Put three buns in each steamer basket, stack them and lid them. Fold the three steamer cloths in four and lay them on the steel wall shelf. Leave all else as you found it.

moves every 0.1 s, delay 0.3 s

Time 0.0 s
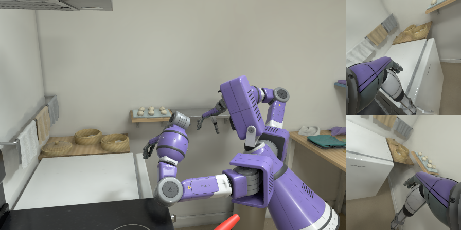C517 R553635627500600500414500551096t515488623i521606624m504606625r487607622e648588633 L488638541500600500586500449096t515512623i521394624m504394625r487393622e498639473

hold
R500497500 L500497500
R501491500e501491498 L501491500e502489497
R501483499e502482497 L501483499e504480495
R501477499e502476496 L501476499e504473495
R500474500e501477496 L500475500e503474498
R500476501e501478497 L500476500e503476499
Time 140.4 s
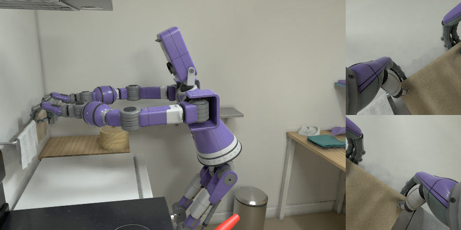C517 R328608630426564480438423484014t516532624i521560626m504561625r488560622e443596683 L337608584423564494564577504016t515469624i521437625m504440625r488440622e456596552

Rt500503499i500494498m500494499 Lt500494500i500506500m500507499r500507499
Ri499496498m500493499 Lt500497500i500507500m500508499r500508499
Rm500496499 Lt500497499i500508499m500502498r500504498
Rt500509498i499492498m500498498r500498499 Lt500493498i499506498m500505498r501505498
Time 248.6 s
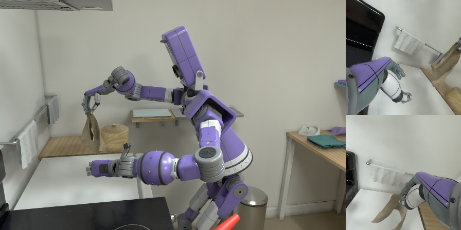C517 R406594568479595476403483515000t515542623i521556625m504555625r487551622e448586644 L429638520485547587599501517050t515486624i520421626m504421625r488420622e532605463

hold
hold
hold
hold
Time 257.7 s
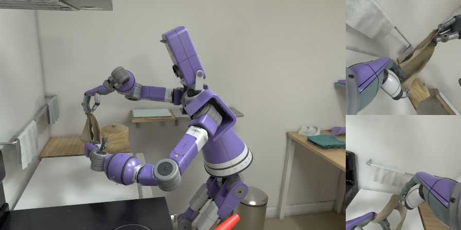C517 R406594568479595476403483515000t515542623i521556625m504555625r487551622e448586644 L418633565527518595596500472026t515472623i521433625m504429625r487432622e497629486

Lt500497500i500501501m500504500r500504500
Lt500498500i500501500m500501500
Lt500495499i500503499m500503500r500506500
Lt500499500i500503500m500503500r500502500
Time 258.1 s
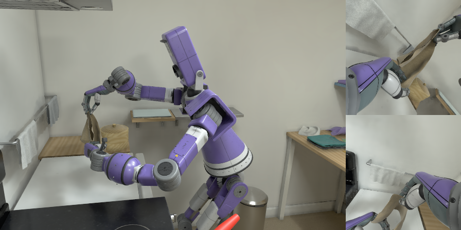C517 R406594568479595476403483515000t515542623i521556625m504555625r487551622e448586644 L418633565527518595596500472022t515471624i521435625m504432625r487433622e497629486

Lt500495499i500504499m500502499r500504500
Lt501491498i500506499m500503499
Lt501486495i500508497m500504498r500504500
Lt501488496i500507498m500504499
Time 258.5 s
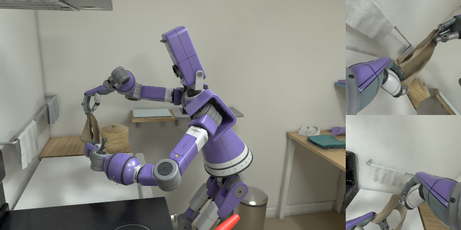C517 R406594568479595476403483515000t515542623i521556625m504555625r487551622e448586644 L418633565527518595596500472016t515467624i521437625m504436625r487438622e497629486

Lt501492497i500505498m500503499
Li500504499m500502500
Lt501494498i500505499m500502500r500501500
hold
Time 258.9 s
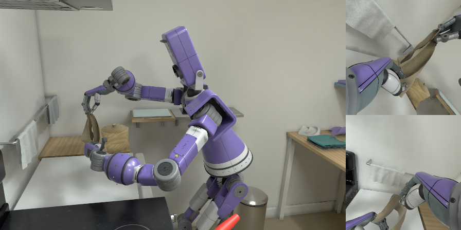C517 R406594568479595476403483515000t515542623i521556625m504555625r487551622e448586644 L418633565527518595596500472000t516457621i521443624m504440624r487442622e497629486

Lt501493498i499506499r500502500
Li499507498m500502500
Lt501492498r500502500
Lt501491497i500508497m500502500r500502500
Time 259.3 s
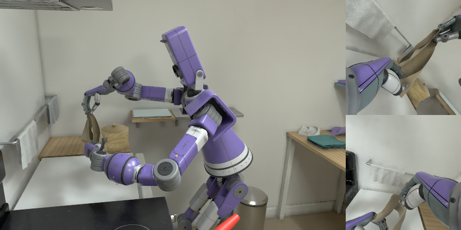C517 R406594568479595476403483515000t515542623i521556625m504555625r487551622e448586644 L418633565527518595596500472000t516457621i521443624m504442624r487443622e497629486

hold
Li499509497m500502499r500502500
hold
Lt501491496
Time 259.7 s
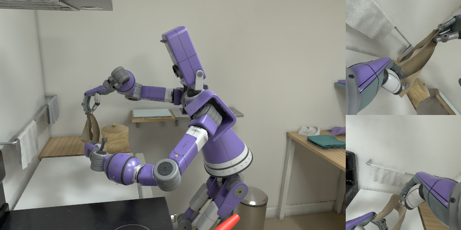C517 R406594568479595476403483515000t515542623i521556625m504555625r487551622e448586644 L418633565527518595596500472000t516456622i521443625m504444624r487445622e497629486

Lm500501500
hold
hold
Li500509497
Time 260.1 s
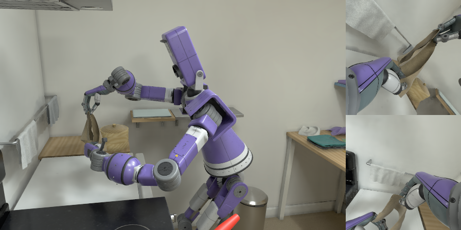C517 R406594568479595476403483515000t515542623i521556625m504555625r487551622e448586644 L418633565527518595596500472000t515456622i521443625m504445623r487447622e497629486

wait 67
L501498497499500501500
R500500501499501500500 L501497494498500501500
R501501501498502500500 L502494490496500502500
R500502501498502500500 L502493488495500502500
R500502500497502501500 L502490485493500503500
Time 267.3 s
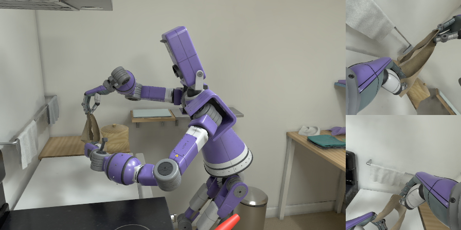C517 R406594568479595476403483515000t515542623i521556625m504555625r487551622e448586644 L418633564527519594596500472000t515456622i521443625m504445624r487447622e497629485

R500502500496503501500 L503489482492500503500
R501502501496503501500 L504488480491500503500
R501502501496503501500 L505489480491500503500
R500502501496503501500 L504489480492500504500
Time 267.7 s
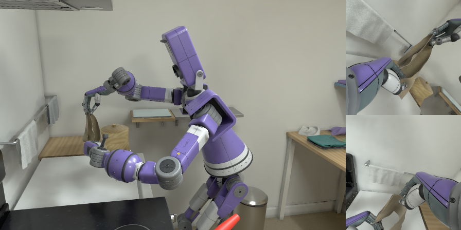C517 R406595568478594473403483519000t515542623i521556625m504555625r487551622e448587644 L419630559526527593596501473000t515456622i521443625m504445624r487447622e499625482

R500503501496503501500 L504489480492500504500
R500503501496503501500 L503488481491500504500
R500503501496503501500e501502505 L503487483491500503500
R500502501496503501500 L503485485490500504500
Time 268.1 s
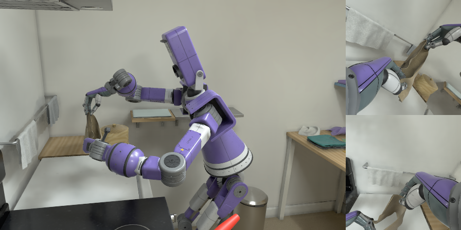C517 R406595569476592468404483524000t515542623i521556625m504555625r487551622e448589645 L421626550524540588596502473000t515456622i521443625m504445624r487447622e502618476

R500502501496503501500 L503484487490500505500
R500502501497502501500 L502484490490501506500e501482494
R500501501497502501500 L500484492490501506500
R500501501497502501500 L500483495490502506500
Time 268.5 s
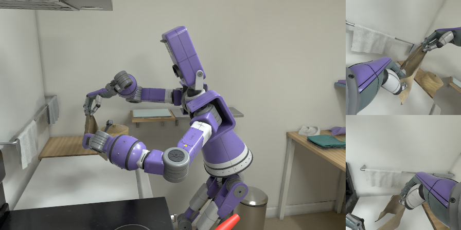C517 R406596569473589464406483529000t515542623i521556625m504555625r487551622e448590647 L423621543522553582596503473000t515456622i521443625m504445624r487447622e504612473

R500502501 L500482496490502507500
R500502501498501501500 L500482496489501507500
R500501500497502501500 L500482496489501507500
R500501500497502501500 L500481497489501507500
